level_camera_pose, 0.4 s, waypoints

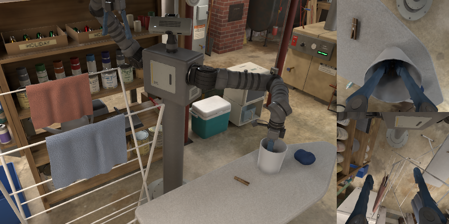R -244 381 1299, 0 100 0, 90 0 -44, 124. L 477 868 1010, 0 100 0, 47 0 88, 12. Camera 1832, 0 53 85, 100 0 0
R439595575500600500590500456124 L619717503500600500547500588012

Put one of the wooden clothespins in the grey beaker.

L619723503500600500547500588028
